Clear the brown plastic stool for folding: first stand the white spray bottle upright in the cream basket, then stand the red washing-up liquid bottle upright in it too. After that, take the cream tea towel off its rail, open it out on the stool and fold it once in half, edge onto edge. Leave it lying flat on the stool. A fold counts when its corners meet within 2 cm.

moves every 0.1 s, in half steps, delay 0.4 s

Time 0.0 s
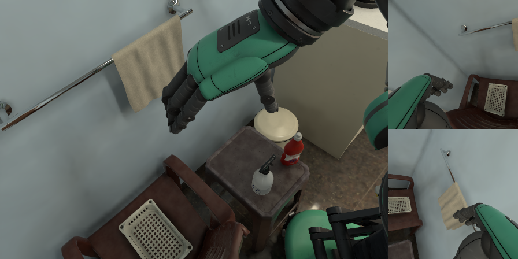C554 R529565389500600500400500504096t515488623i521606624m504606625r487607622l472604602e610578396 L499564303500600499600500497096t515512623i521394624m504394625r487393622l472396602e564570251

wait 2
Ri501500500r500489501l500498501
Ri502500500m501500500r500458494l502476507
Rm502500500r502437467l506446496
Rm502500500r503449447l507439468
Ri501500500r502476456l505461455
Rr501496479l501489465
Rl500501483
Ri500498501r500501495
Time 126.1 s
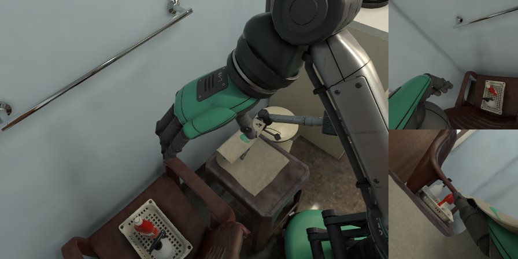C554 R515768398444578472451442435029t556604574i527642599m505653602r483645597l461623585e608699387 L494580303504600500600496497096t515512623i521394624m504394625r487393622l472396602e554585249

R541526458492500494500
R540530460491500493500
R537532463487500490500
R533532465487500487500
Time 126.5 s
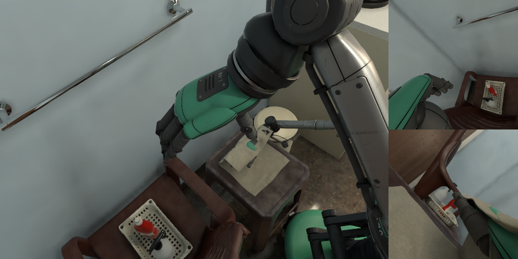C554 R522770390444578473451442435029t556604574i527642599m505653602r483645597l461623585e616700385 L494580303504600500600496497096t515512623i521394624m504394625r487393622l472396602e554585249

R529532470487500487500
R526532474487500487500
R519526479489500488500
R514520486492500491500
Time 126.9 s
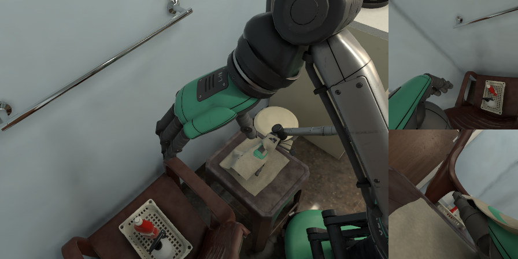C554 R530776382448579468447441439029t556604574i527642599m505653602r483645597l461623585e621701380 L494579303504600500600496497096t515512623i521394624m504394625r487393622l472396602e554585249

R508510493
hold
Ri500502497
hold
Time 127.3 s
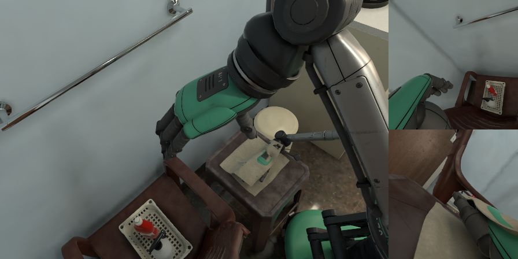C554 R535783375455580460442440445029t556604574i527642599m505653602r483645597l461623585e620703378 L494579303504600500600496497096t515512623i521394624m504394625r487393622l472396602e554585249

R501498498498500499500
R512498489493500492500
R524498476490502484500
R541498461483502476500e537486504
R554494448477502471500
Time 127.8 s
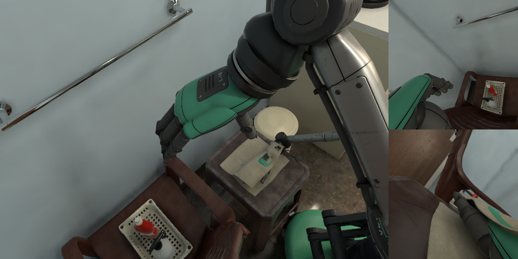C554 R537784375457580459441440446029t556604574i527641600m505653602r483645597l461623585e619703378 L494579303504600500600496497096t515512623i521394624m504394625r487393622l472396602e554585249

R558488444474502472500
R556486442476502476500
R553488443481502482500
R552492444487500490500
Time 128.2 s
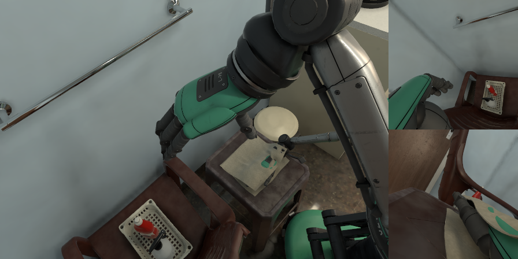C554 R544783367468581450431444454029t556604574i527641600m505653602r483645597l461623585e626701378 L494579303504600500600496497096t515512623i521394624m504394625r487393622l472396602e554585249

R551494446492500494500
R551494449494500495500e540484486
R551492449e541480487
R554486448497500498500
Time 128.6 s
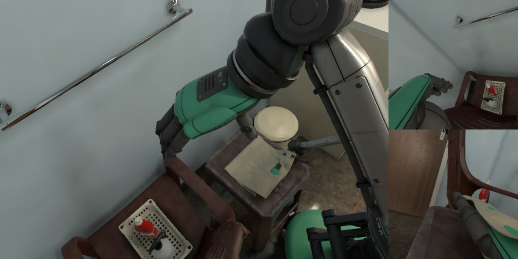C554 R556781354478577439423448462029t556604574i527641600m505653602r483645597l461623585e636698376 L494580303504600500600496497096t515512623i521394624m504394625r487393622l472396602e554585249

R556472452
R557454461500500500500
R551432471504500501500
R545414482507498501500e566420507
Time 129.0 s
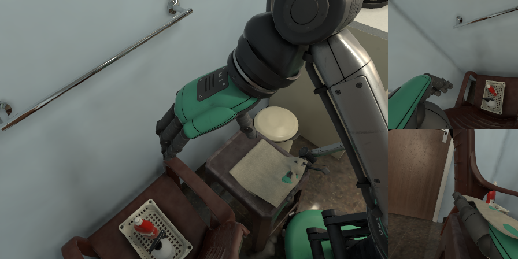C554 R565780344480575437422449463029t556604574i527641600m505653602r483645597l461623585e642695373 L494579303504600500600496497096t515512623i521394624m504394625r487393622l472396602e554585249

R540404491510498500500e560410512
R535406495510498500500e552408508
R528422497509500502500e538424500
R521442496506500502500e527442498
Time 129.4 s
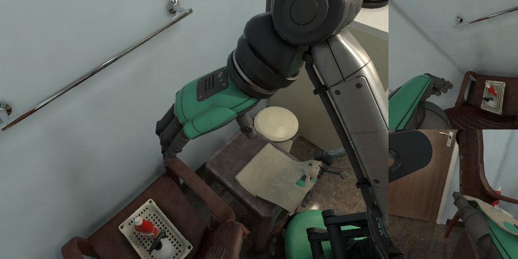C554 R576769337480577439422450463029t556604574i527641600m505653602r483645597l461623585e655686370 L494579303504600500600496497096t515512623i521394624m504394625r487393622l472396602e554585249

R511470499
R503490500
hold
R500500500
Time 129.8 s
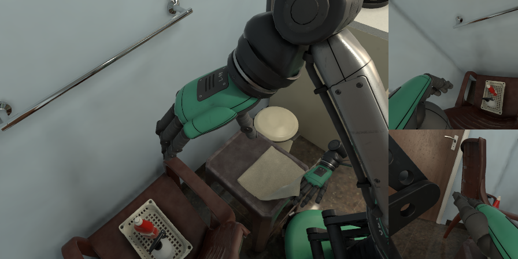C554 R583750336480581445422453458029t556604574i527641600m505653602r483645597l461623585e667664371 L494579303504600500600496497096t515512623i521394624m504394625r487393622l472396602e554585249

hold
hold
hold
hold
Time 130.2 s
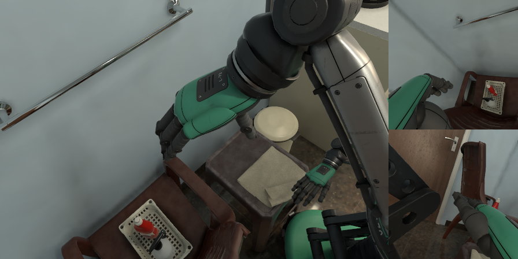C554 R583749336480581445422453458029t556604574i527641600m505653602r483645597l461623585e668663371 L494580303504600500600496497096t515512623i521394624m504394625r487393622l472396602e554585249

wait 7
Rt502499501i500499501
Rt517484510i498491508m500494505r500498502
Rt522456528i496481516m499484514r501490510l501497503
Rt503427543i495473518m499471518r503483515l505492509
Rt468403545i497479513m499463517r504468520l509485514
Rt455404530i498485507m500472510r503477514l510485513
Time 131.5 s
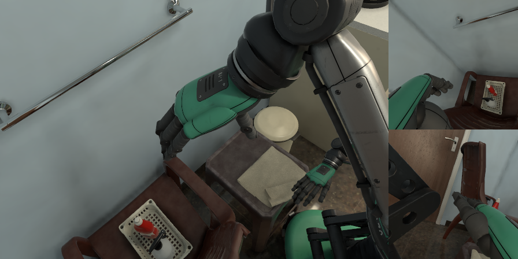C554 R584749336480581445422453458029t560601576i526638604m505652603r483645598l461623585e668663371 L494579303504600500600496497096t515512623i521394624m504394625r487393622l472396602e554585249

Rt460416510m500482504r502483508
R508502496503498505500t478448493r501491503
Rt491485496
Rt500499500l501499501
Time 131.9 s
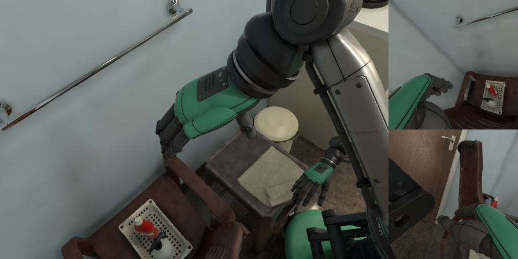C554 R583748336482581444421454459065t535531626i521609623m504614624r486616619l469610598e667663372 L494580303504600500600496497096t515512623i521394624m504394625r487393622l472396602e554585249

R499500502500502500500t502509503i500491501m500495500r500494500l501497502
R495498506498506496500t501514503i500485501m500489500r500489500l501492504
R490498513496514489500t501513502i500486501m500488500r500488500l500492504
R481496521492522484500t500513501i500488500m500488500r500488500l500493503
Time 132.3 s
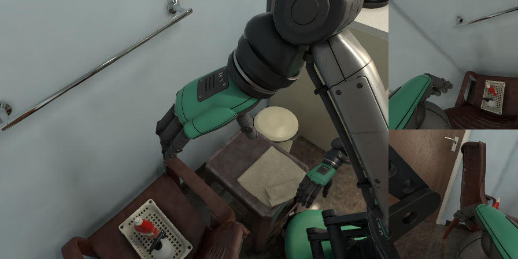C554 R584749336480581445422453458096t513484622i521606624m504606625r487607621l472605602e668663371 L494579303504600500600496497096t515512623i521394624m504394625r487393622l472396602e554585249

R475496528491530480500i500495500m500488500r500488500l500495503
R470494535490538474500i500496500m500495500r500495500l500491503
R467494538490542471500t500502498i500498500m500495500r500495500
R466492539488544470500t500498500m500499500r500498500
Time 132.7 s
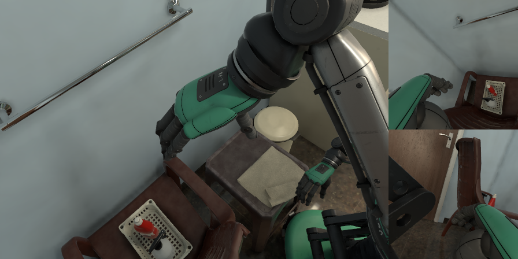C554 R582748338481581444416457467077t515499626i521589625m504593625r487593622l472596606e668663371 L494579303504600500600496497096t515512623i521394624m504394625r487393622l472396602e554585249

R467492538488544470500t501511500i500491500m500494500
R466494537488544470500t500503500i500499500m500499500
R468496533490540474500t500501499e487480536
R475496528492532478500t500499499e489492520
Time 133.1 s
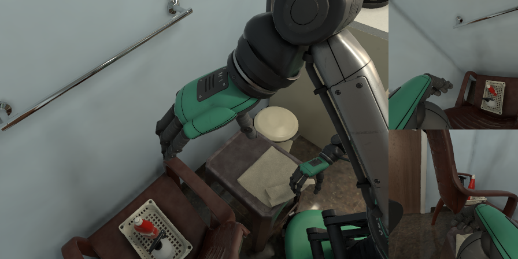C554 R575747346480580443404474496066t515505625i521585625m504586625r487586622l472588609e668660373 L494579303504600500600496497096t515512623i521394624m504394625r487393622l472396602e554585249

R481496523494526482500e497496508
R482496519495524483500e495500506
R483498512497520485500e499504502
R483500509497518488500e503514490
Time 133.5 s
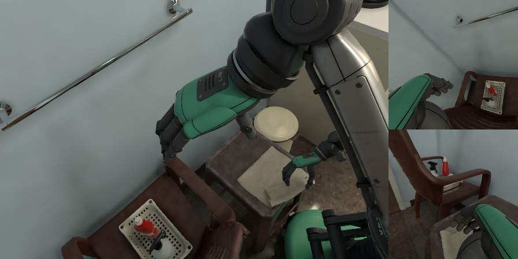C554 R569746353480579442403493525061t515508624i521583625m504584625r487585622l472587609e665656380 L494579303504600500600496497096t515512623i521394624m504394625r487393622l472396602e554585249

R485502509500516487500e516534454
R485502509503516487500 Le503500502
R488504508503516487500
R483508502504518483500
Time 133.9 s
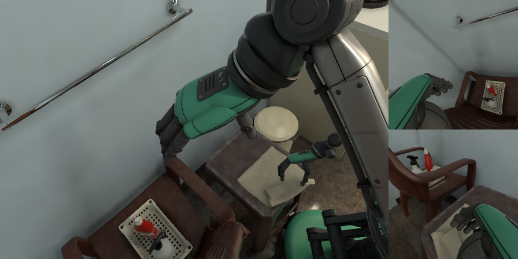C554 R566746356479579443407503537060t515509624i521584625m504585625r487585622l472587609e665656381 L494579303504600500600496497096t515512623i521394624m504394625r487393622l472396602e554585249

R474518497508524471500e489590402
R465524493514530463500e466598417
R461530492518532458500e447596450
R460530489521532458500e430592482
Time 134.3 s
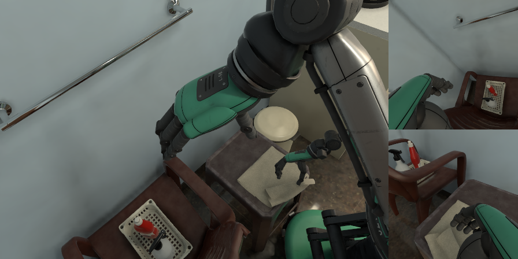C554 R563747358480582445413511548060t515509624i521584625m504585625r487585622l472587609e668665368 L494579303504600500600496497096t515512623i521394624m504394625r487393622l472396602e555585250

R460532489521530458500e417590508
R463530489518528461500e408578529
R467526489517524465500e409564535
R475518493514518473500e421548522
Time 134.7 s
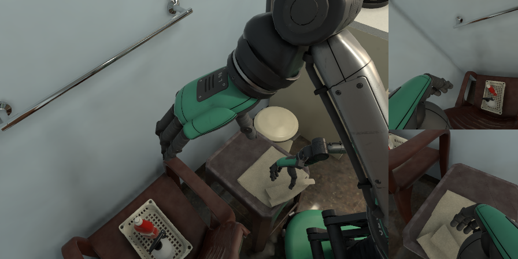C554 R556753357493589456430527566060t515509624i521584625m504585625r487585622l472587609e662684352 L494579303504600500600496497096t515512623i521394624m504394625r487393622l472396602e555585249

R484514495509512479500e443532514
R490508497504506488500e464516510
hold
R500502500501500498500
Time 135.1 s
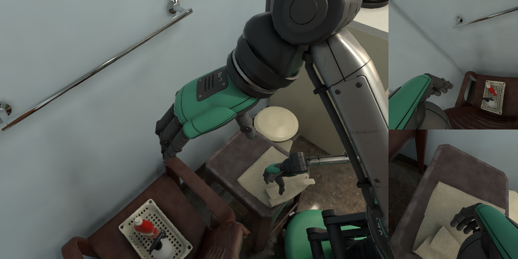C554 R549759355510594467455534583060t515509624i521584625m504585625r487585622l472587609e641702357 L494580303504600500600496497096t515512623i521394624m504394625r487393622l472396602e555585249

hold
hold
R501510498
R501522498
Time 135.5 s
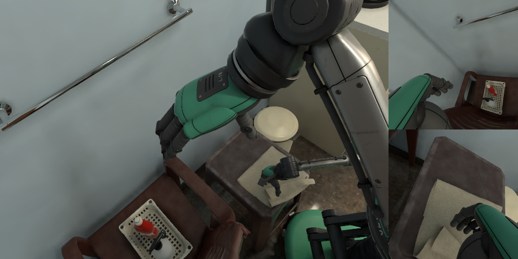C554 R548760355514594469460534585060t515509624i521584625m504585625r487585622l472587609e637704358 L494579303504600500600496497096t515512623i521394624m504394625r487393622l472396602e555585249

R502534497
R505540491
R509530476
R514514463e506496505
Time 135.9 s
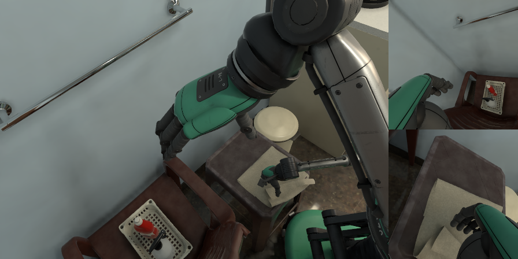C554 R548762354515594469460534585060t515509624i521584625m504585625r487585622l472587609e636704358 L494579303504600500600496497096t515512623i521394624m504394625r487393622l472396602e555585249

R518504455e505494517
R520500452e507496508
R520498449500496500500
R522498446498492499500
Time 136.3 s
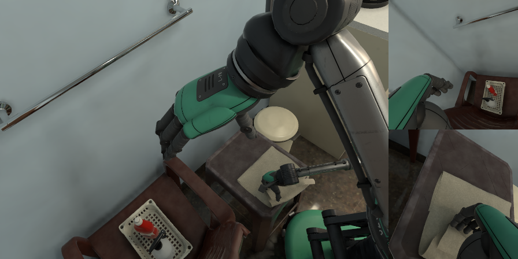C554 R549768350515594469460534585060t515509624i521584625m504585625r487585622l472587609e637704357 L494580303504600500600496497096t515512623i521394624m504394625r487393622l472396602e555585249

R524496447500490500500
R527496447500490500500
R530496447500490500500
R533496449500492500500
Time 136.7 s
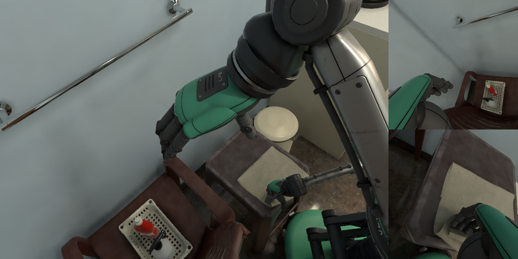C554 R553768340516594470457534584060t515509624i521584625m504585625r487585622l472587609e639703357 L494579303504600500600496497096t515512623i521394624m504394625r487393622l472396602e555585249

R532486457500492500500
R530474465503492502500
R525454482506494505500e520484511
R520444503508494509500e525478517
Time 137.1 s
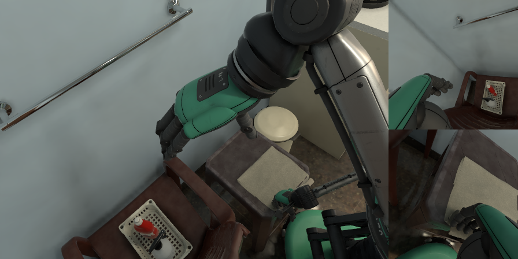C554 R558767330517594471452534581060t515509624i521584625m504585625r487585622l472587609e641702354 L494579303504600500600496497096t515512623i521394624m504394625r487393622l472396602e555585249

R516452541508492512500e536464531
R514470575509488515500
R511480601509486517500
R512486610511486519500
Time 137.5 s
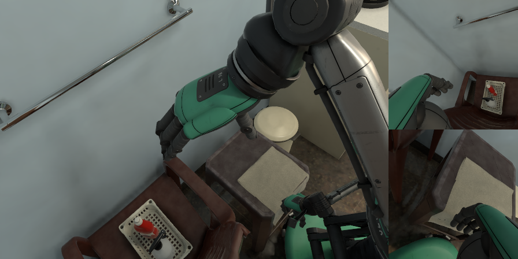C554 R564759325515596476447528580060t515509624i521584625m504585625r487585622l472587609e647698355 L494579303504600500600496497096t515512623i521394624m504394625r487393622l472396602e555585249

R513490612509486520500
R512490610509486520500e525398578
R509490589508488516500
R507492562507490511500
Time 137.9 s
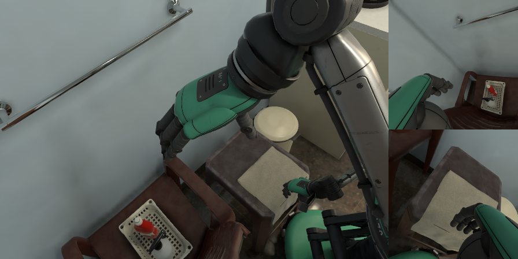C554 R567754344506598484437516576060t515509624i521584625m504585625r487585622l472587609e656685369 L494579303504600500600496497096t515512623i521394624m504394625r487393622l472396602e555585249

R505498532
R501498511
hold
hold
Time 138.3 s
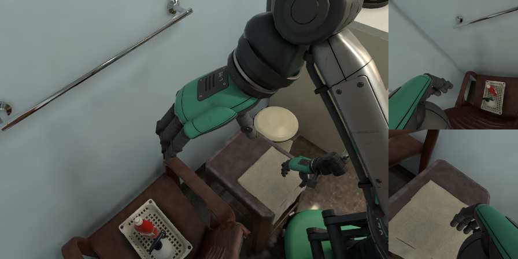C554 R569753362496599489429505570060t515509624i521584625m504585625r487585622l472587609e660667382 L494579303504600500600496497096t515512623i521394624m504394625r487393622l472396602e554585249

R500500500
hold
hold
hold
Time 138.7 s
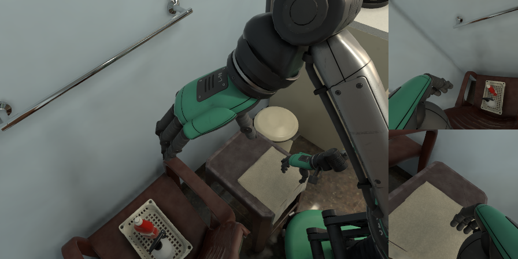C554 R569752364496599490429504570060t515509624i521584625m504585625r487585622l472587609e661666382 L494580303504600500600496497096t515512623i521394624m504394625r487393622l472396602e555585249

hold
hold
R504506514505500504500t500504500i500497500m500497500r500497500l500497500
R508516532507500508500t500506500i500495500m500495500r500495500l500495500
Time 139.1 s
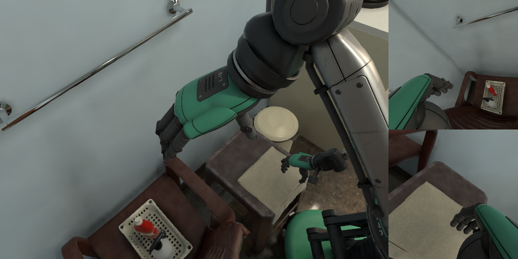C554 R569752364496599490429504570060t515509624i521584625m504585625r487585622l472587609e661666382 L494579303504600500600496497096t515512623i521394624m504394625r487393622l472396602e555585249

R512526553511500512500r500495500l500495500e513486490
R516534566517498514500t500501500i501500500m500500501r500496500l500496500e516492480
R517538575519498515500t500508500i500496500m500498500e519500469
R517536572517500514500t499501500i500498500e519508464 Le500500500
R515528558514500511500t500506500i500496500e515508468
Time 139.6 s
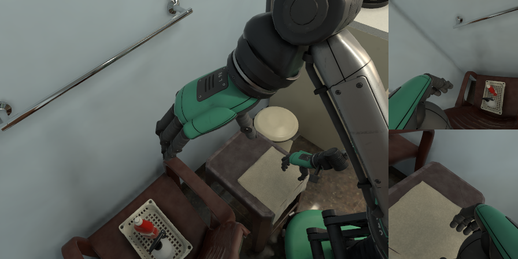C554 R570755368492599493429499570053t516513624i521580625m504581625r487582622l472583609e662666381 L494579303504600500600496497096t515512623i521394624m504394625r487393622l472396602e555585249

R512520540511500509500t500498500i500501500
R507512521506500505500t500498500i500501500m500499500
hold
hold
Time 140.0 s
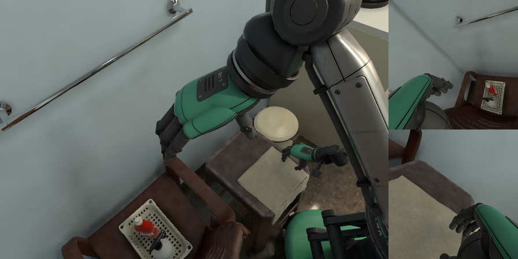C554 R574763385482598506429483568045t515518624i521577625m504579625r488579622l472580609e665666374 L494579303504600500600496497096t515512623i521394624m504394625r487393622l472396602e555585249

hold
hold
L500502503501500498500
L496512512504502498500
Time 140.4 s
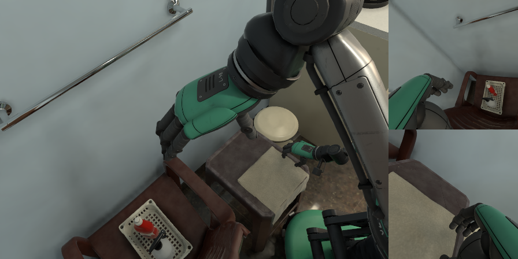C554 R574764387480598509429479567047t515516624i521578625m504578625r488579622l472580609e666667372 L494580303504600500600496497096t515512623i521394624m504394625r487393622l472396602e554585248

R500500500 L490526525509502495500
L487540538515502491500
L488552554521502486500
L488566567529500482500
L495578577534500476500e463538491
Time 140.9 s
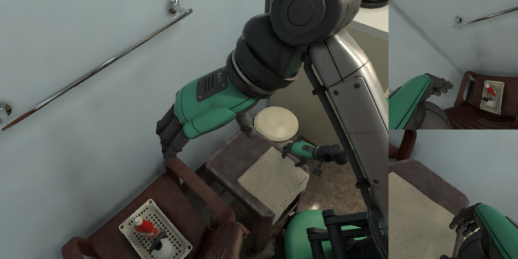C554 R575764387480598509429479567047t515516624i521578625m504578625r488579622l472580609e666667372 L494580304504600501600496496096t515512623i521394624m504394625r487393622l472396602e554585249

L503588587538498469500e463546489
L516596595542496460500e459552488
L533598600547492451500e452562483
L547598601550486440500e451572481
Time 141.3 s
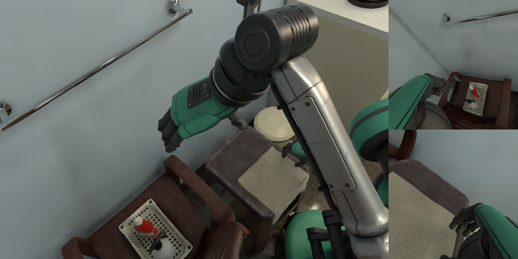C554 R574764387480598509429479567047t515516624i521578625m504578625r488579622l472580609e666667372 L492591315514598515599487494096t515512623i521394624m504394625r487393622l472396602e548590249

L557592602552480429500e454582481
L554586599554474420500e457588484
L545574592553466417500e463588479
L529566579550460415500e469586481
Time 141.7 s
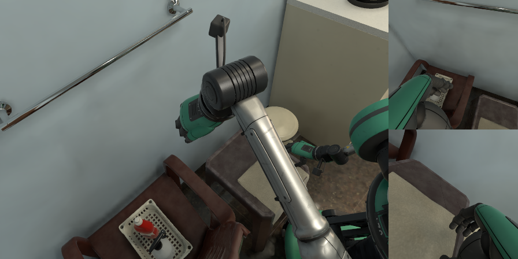C554 R574764387480598509429479567047t515516624i521578625m504578625r488579622l472580609e666667372 L498613338542578546590458489096t515512623i521394624m504394625r487393622l472396602e537605246

L516558566544458412500e478582483
L506558556542456408500e484584482
L499564546539454403500e488586483
L495570532534452397500
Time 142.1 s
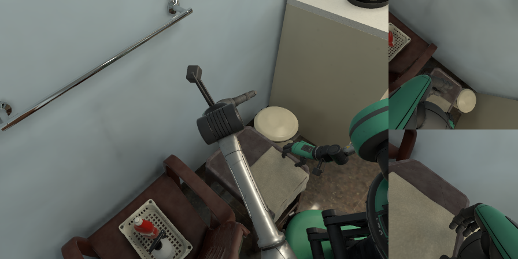C554 R574764387480598509429480567047t515516624i521578625m504578625r488579622l472580609e666667372 L510628360559525577557420482096t515512623i521394624m504394625r487393622l472396602e529622243

L492576519532452390500
L493582509530452386500
L493584499528454379500
L496584492528456372500
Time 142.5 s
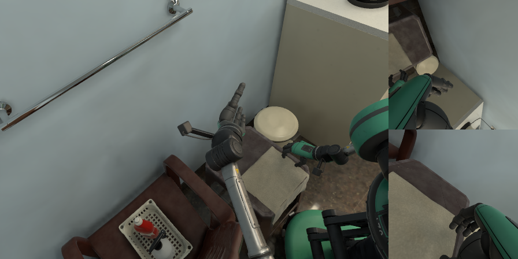C554 R575764387480598509429479567047t515516624i521578625m504578625r488579622l472580609e666667372 L511636371535475590512405470096t515512623i521394624m504394625r487393622l472396602e527635240

L500584484530456366500
L506586479530456363500e521572493
L514590476530456363500e521562496
L527596473528458366500e522558497
